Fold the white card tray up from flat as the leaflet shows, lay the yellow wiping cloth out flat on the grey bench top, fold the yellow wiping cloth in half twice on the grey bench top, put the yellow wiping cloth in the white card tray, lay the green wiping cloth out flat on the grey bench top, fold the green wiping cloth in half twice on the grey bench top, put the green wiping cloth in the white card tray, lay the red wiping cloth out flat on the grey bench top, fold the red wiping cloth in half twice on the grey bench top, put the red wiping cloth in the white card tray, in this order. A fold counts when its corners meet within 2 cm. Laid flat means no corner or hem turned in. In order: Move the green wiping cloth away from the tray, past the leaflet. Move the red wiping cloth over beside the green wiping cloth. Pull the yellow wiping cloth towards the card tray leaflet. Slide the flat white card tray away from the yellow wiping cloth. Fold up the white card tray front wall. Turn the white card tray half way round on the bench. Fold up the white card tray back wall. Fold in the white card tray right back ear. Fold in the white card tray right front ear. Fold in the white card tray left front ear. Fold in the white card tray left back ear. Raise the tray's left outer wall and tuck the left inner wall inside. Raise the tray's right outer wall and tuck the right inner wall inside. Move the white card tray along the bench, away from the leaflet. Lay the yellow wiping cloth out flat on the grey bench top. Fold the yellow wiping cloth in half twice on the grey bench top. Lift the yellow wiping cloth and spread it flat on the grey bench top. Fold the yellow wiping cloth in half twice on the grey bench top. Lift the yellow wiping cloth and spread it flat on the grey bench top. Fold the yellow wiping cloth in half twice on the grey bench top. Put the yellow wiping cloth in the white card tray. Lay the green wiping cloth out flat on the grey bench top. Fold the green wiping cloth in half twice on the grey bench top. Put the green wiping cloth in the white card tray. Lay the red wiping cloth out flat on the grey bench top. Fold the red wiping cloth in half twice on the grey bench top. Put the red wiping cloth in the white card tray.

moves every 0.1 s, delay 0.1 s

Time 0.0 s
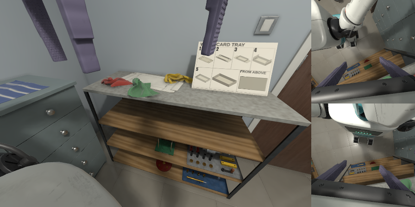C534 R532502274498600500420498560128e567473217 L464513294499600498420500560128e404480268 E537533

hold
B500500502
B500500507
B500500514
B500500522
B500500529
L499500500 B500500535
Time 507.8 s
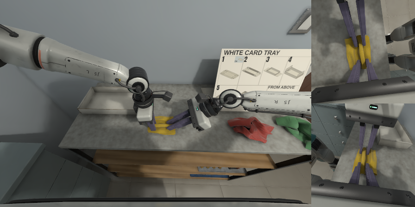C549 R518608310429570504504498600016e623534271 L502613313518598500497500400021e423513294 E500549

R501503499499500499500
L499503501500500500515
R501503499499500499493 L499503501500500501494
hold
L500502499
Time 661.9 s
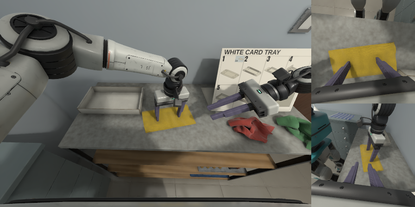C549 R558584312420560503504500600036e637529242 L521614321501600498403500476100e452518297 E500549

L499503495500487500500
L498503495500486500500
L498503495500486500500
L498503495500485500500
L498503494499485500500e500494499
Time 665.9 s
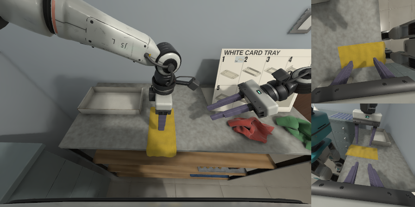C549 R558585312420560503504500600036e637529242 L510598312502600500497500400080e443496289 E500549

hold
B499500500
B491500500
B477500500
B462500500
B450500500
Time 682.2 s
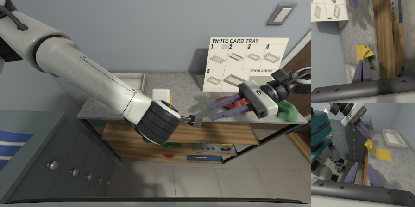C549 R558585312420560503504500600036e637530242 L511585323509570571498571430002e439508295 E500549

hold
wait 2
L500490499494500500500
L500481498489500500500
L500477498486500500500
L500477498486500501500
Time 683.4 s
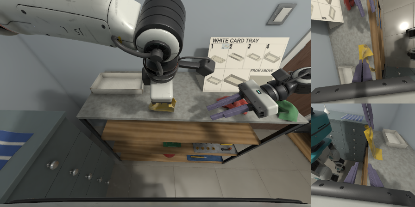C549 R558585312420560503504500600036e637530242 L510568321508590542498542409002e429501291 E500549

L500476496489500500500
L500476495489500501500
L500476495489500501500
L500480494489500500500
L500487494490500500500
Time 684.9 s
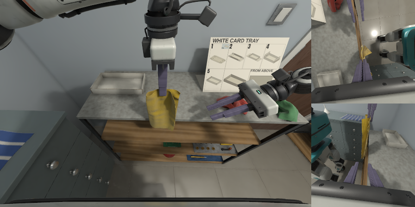C549 R558585312420560503504500600036e637529242 L511563316508600500497501400002e432505293 E500549

hold
hold
hold
hold
hold
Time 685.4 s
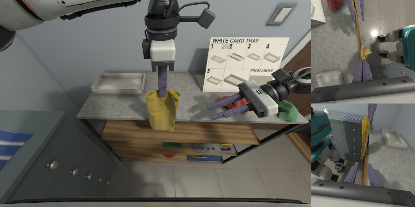C549 R558585312420560503504500600036e637529242 L511563316508600501497501400002e432506293 E500549

hold
hold
hold
hold
hold
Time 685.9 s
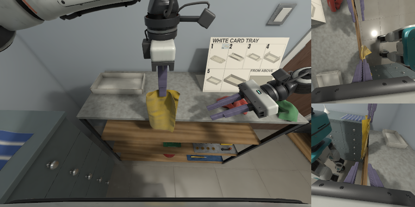C549 R558585312420560503504500600036e637529242 L511563316508600501497501400002e432505293 E500549

L500501502
L500503514499500500500
L500507527498500500500
L501509532497500500500
L501509530
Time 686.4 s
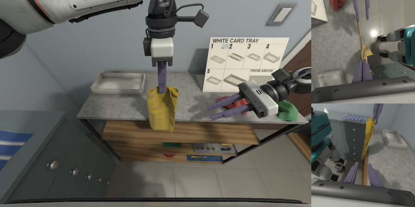C549 R558585312420560503504500600036e637529242 L511565324508600498497498400002e434507294 E500549

L500509528
L500509527
L501509527
L501510525
L500512523502500500500
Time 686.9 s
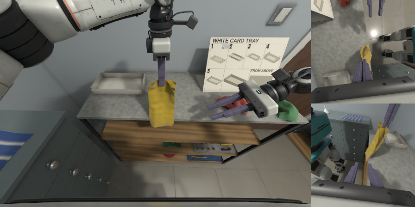C549 R558585312420560503504500600036e637529242 L511570339508600497497497400002e442512296 E500549

L500511522
L501512522503500500500
L501513522504500500500
L501513522504500500500
L500513521504500500500
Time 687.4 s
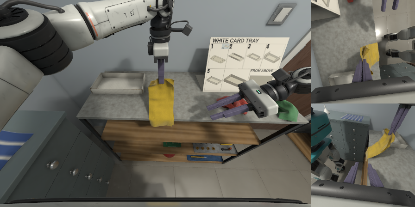C549 R558585312420560503504500600036e637529242 L511576350508600501497501400002e449516297 E500549

L501514519505500500500
L501514516505500500500
L501509510
L500503504
hold
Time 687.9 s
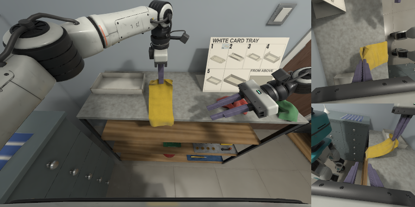C549 R558585312420560503504500600036e637529242 L511583359508599507497507400002e453520297 E500549

hold
hold
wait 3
L500500507504500500500
L500499513508500500500
L500499514509500499500
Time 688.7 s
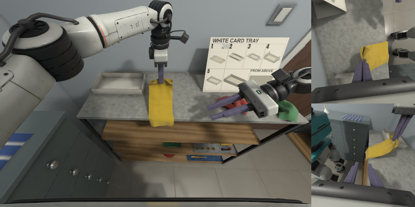C549 R558585312420560503504500600036e637529242 L511583360508599510497510401002e452520297 E500549

L501499512509500499500
L501500511507500500500
L501499510506500500500
L502500508505500500500
L501501507505500500500
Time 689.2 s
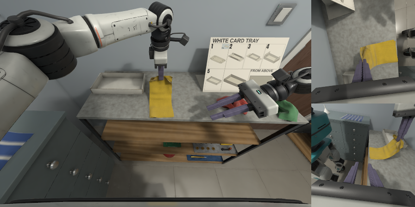C549 R558585312420560503504500600036e637529242 L512582367508597524497524403002e449519297 E500549

L501501506505500499500
L500501505504500500500
L500501503502500500500
hold
hold
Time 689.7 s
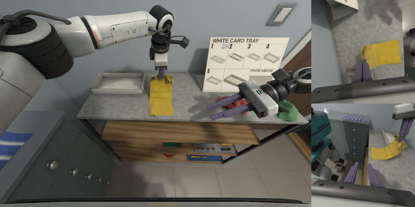C549 R558585312420560503504500600036e637529242 L512582370508595531497531405002e447519297 E500549

hold
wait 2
L499503496497500500500
L499506492495500500500
L499507490493500500500
L499507490493500500500
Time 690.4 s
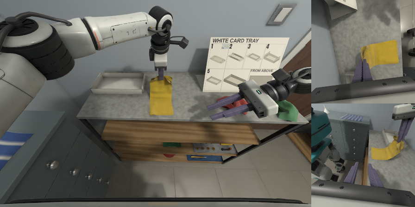C549 R558585312420560503504500600036e637529242 L512583368508596527498528404002e447520297 E500549

L499507489493500501500
L500507488493500501500
L501507488493500500500
L500508488493500500500
L499508489493500500500
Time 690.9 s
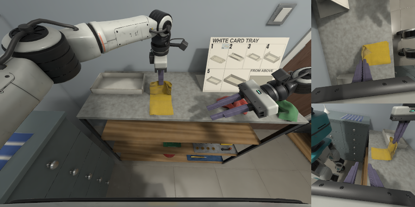C549 R558585312420560503504500600036e637529242 L511587363508598516497516401002e450522298 E500549

L500507489493500500500
L500507489494500500500
L499508489496500501500
L499509489497500500500
L499509489496500500500
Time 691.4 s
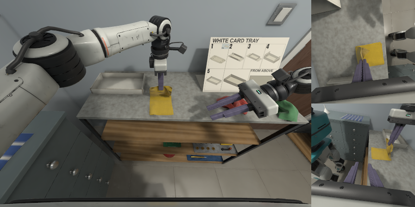C549 R558585312420560503504500600036e637529242 L511592356508600504497504400002e451525298 E500549

L499508489496500500500
L500508489496500500500
L500509489496500500500
L500508490497500500500
L500504493498500500500
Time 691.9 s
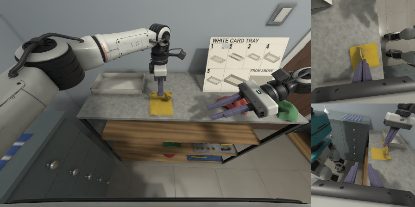C549 R558585312420560503504500600036e637529242 L511597350508600497497497400002e449527298 E500549

L500501497
hold
hold
hold
hold
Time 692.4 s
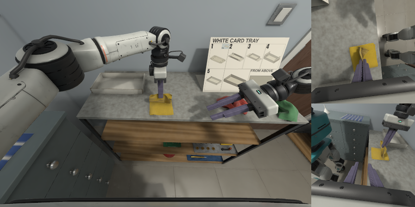C549 R558585312420560503504500600036e637529242 L511598348508600495497495400002e448528298 E500549

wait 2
L500504495501500500500
L500508490
L499509489501500500500e488498500
L499508489501500500500
L500507490502500500500
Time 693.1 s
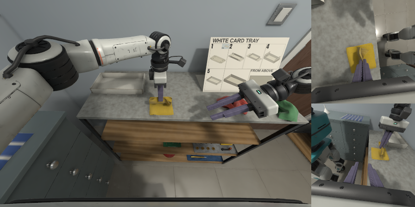C549 R558585312420560503504500600036e637529242 L511601344508600497497497400002e445528299 E500549

L500506491502500500500
L500506492502500500500
L500506493503500500500
L500506494503500500500
L500505495502500499500
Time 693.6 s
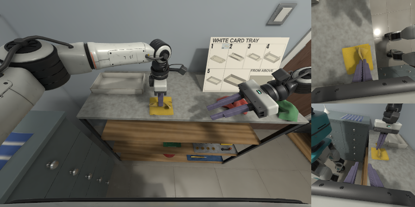C549 R558584312420560503504500600036e637529242 L511604340507600501497501400002e440528299 E500549

L500503497501500499500
L500501498
hold
hold
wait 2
L500502499506500500500
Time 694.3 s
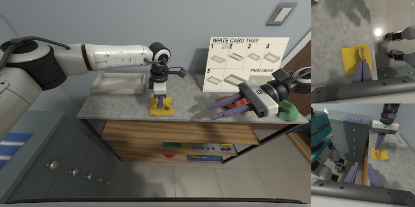C549 R558585312420560503504500600036e637529242 L511606338508600503497504400002e438528299 E500549

L501504498512500500500
L500504497514500500500
L500504497514500500500
L500504498514500500500
L501503497513500500500
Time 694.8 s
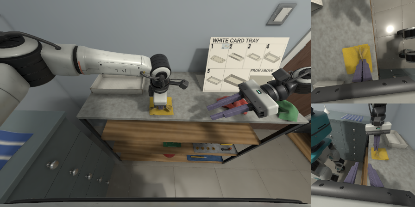C549 R558584312420560503504500600036e637529242 L511607338508596526497526403002e434525298 E500549

L500503498513500500500
L500503498514500500500
L500503497514500499500
L500502497513500499500
L500502498513500500500
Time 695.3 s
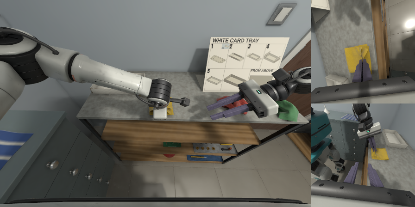C549 R558585312420560503504500600036e637529242 L511607336509586549498550413002e434523298 E500549

L500502499513500500500
L501501500508500500500
hold
L500500500
hold
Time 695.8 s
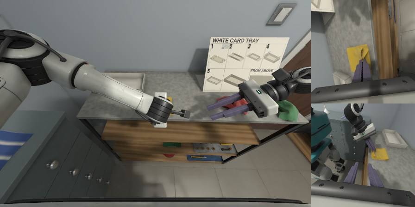C549 R558585312420560503504500600036e637529242 L511607336509578561498562421002e436524298 E500549

L500500500500500500514
L500499499500500500507
L500499499500500500515
L500498498
L499498497500500500519
L499497496
L500496495501500500504
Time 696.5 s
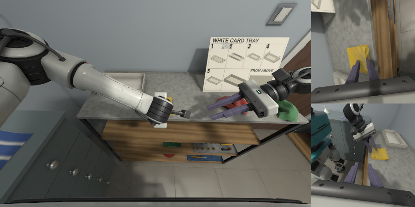C549 R558585312420560503504500600036e637529242 L511607335509578561498562421026e436523298 E500549

L500494493
L501493491502500500504
L500493489
L501493488502500500500
L500493488504500500500
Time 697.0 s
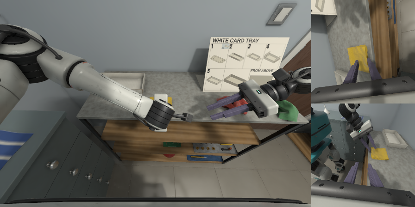C549 R558585312420560503504500600036e637529242 L511603331509577563498564423034e437522298 E500549

L500493487506500500506e510494499
L500493488506500500500
L500493488506500500500
L499493487506499500500
L499494487506500500500
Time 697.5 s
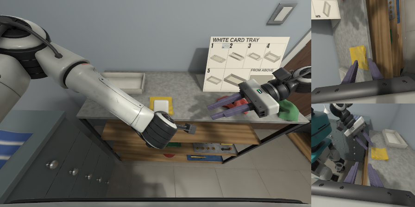C549 R558584312420560503504500600036e637529242 L512598324509570570498571430040e441519297 E500549

L500496492504500500500
L500499497
hold
hold
L500508504500500500515
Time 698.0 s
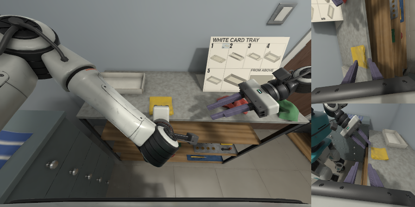C549 R558584312420560503504500600036e637529242 L511597320509566574498575434040e445519297 E500549

L500516508501500500530
L500519510
L500518509501500500540
L500517508501500500540
L500516508501500500540
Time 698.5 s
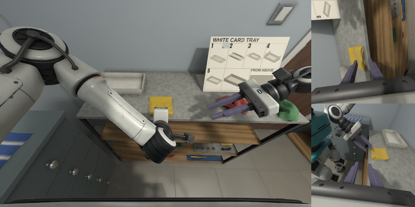C549 R558584312420560503504500600036e637529242 L511603323509565575498576434043e446524298 E500549

L500515508501500500524
L500515508501500500500
L500514508
L500513507
L500511506
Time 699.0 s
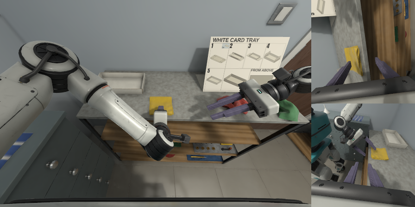C549 R558584312420560503504500600036e637529242 L511612328508564577498577436100e447529299 E500549

L500510504
L500510502
L501510500
L501508500
L500507500
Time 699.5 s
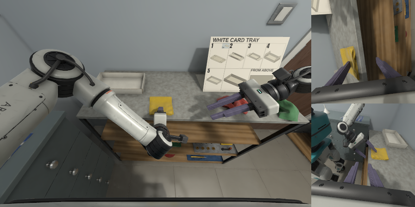C549 R558584312420560503504500600036e637529242 L511618330509564577498577436100e447533299 E500549

L500504499
L501502498
L500501496
L500501494
L500501493
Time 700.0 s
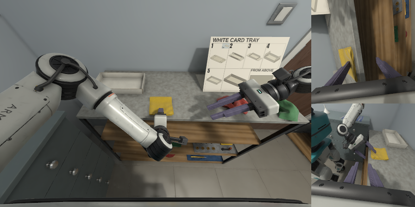C549 R558584312420560503504500600036e637529242 L512620330509563577498577437101e448535299 E500549

L500501492
L500501490
L500501490e506499499
L500501493
hold
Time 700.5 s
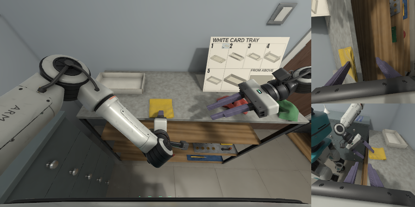C549 R558585312420560503504500600036e637529242 L512620325509563577498577437100e450536298 E500549

hold
hold
L500501494
L499501489
L500501488
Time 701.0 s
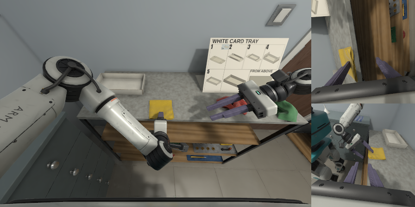C549 R558585312420560503504500600036e637530242 L512621324509563577498577437101e451537298 E500549

L500501490
L500501491
L499501493
L499501495
L500500497
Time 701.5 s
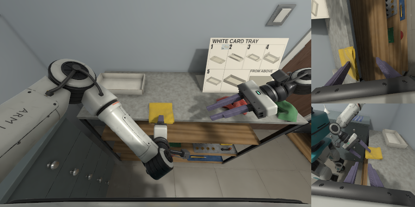C549 R558585312420560503504500600036e637530242 L511621319509563577498577437101e452538298 E500549

L500497499500500500500
L500494500502500500500
L500492502
L500491502503500500493
L500492504505500500500
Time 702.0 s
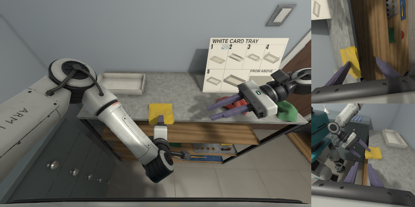C549 R558585312420560503504500600036e637530242 L511619318509562578498578438100e453537298 E500549

L500494506508500500487
L500495507509500500500
L500496507509500500480
L500496507509500499500
L501496507509500499495
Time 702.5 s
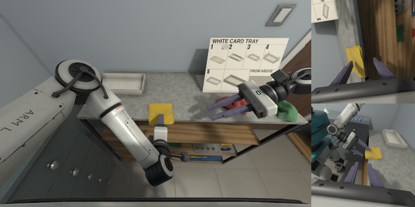C549 R558585312420560503504500600036e637530242 L511615321509551586498586449080e456538297 E500549

L501497506508500500500
L500498505506500500496
L500498505505500500500
L500498504504500500495
L500499504504500500500
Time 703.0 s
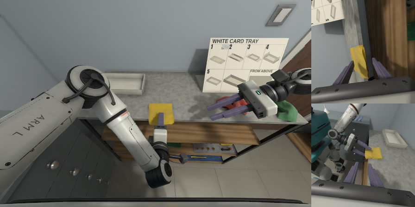C549 R558585312420560503504500600036e637530242 L512613324509539592499592461071e460541296 E500549

L500499504504500500500
L500499503503500500500
hold
hold
hold
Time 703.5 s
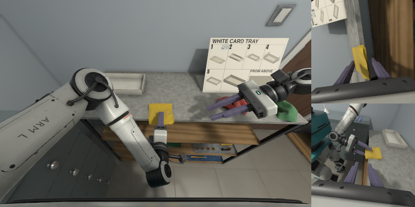C549 R558585312420560503504500600036e637530242 L512612326509533594499594467066e461542296 E500549

L500497501500500500494
L500494502500500500490
L500494502
L500495500500500500487
L500496499
L500497498500500500494
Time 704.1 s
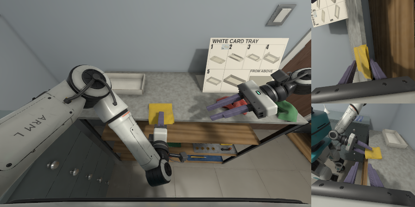C549 R558585312420560503504500600036e637530242 L512610326509534594499594466052e461540296 E500549

L499498497
L499498497500500500494
L500498497
L500498497500500500495
L500499497
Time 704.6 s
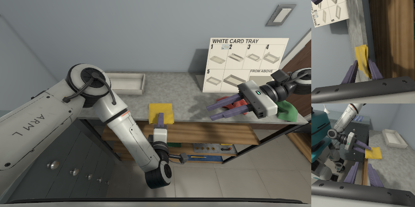C549 R558585312420560503504500600036e637530242 L511609325510534594499594466040e461540296 E500549

hold
hold
L500500500500500500495
hold
L500500499
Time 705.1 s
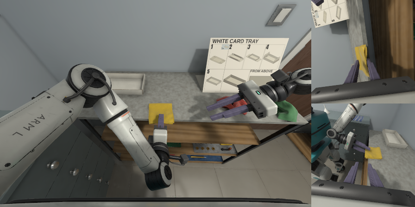C549 R558585312420560503504500600036e637530242 L511609324510534594499594466030e461540296 E500549

hold
hold
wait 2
L500501500500500500470
hold
hold
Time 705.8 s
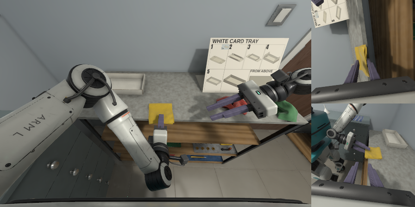C549 R558585312420560503504500600036e637530242 L511609324510534594499594466030e461540296 E500549

hold
hold
hold
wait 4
L500495500498500500500
L500489501496500500500
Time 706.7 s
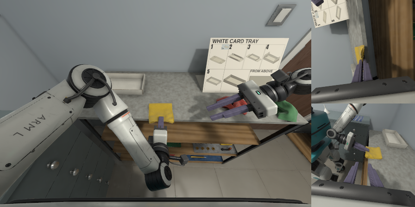C549 R558585312420560503504500600036e637530242 L511609324510534594499594466003e461540296 E500549

L500486501495500500500
L500486501496500500500
L501485500496500500500
L501485501495500500500
L501485502494500501500e492475500
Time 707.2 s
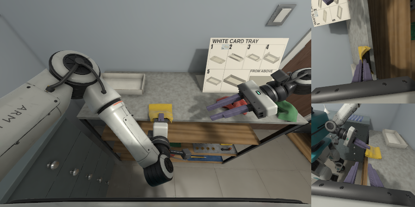C549 R558585312420560503504500600036e637530242 L512602324510541591499591459003e456532297 E500549

L500484502493500501500e494468497
L500483502492499500500
L500483503492499500500
L499483504492500500500
L499482504492501500500
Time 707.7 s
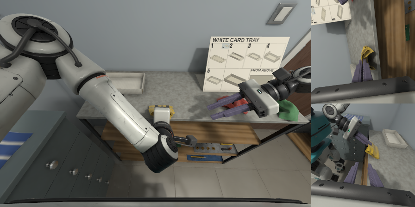C549 R558584312420560503504500600036e637529242 L512592325508553584499585447003e450518297 E500549

L500482504492500500500
L501482504492500500500e484482496
L500482504491500500500
L500482504490500500500
L500482504489500500500
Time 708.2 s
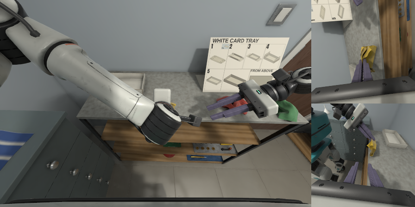C549 R558585312420560503504500600036e637530242 L512584328509566575498575434003e439509295 E500549

L500480504489500500500
L500479504490500500500
L500481504490500500500
L500489503
L500496501498500500500
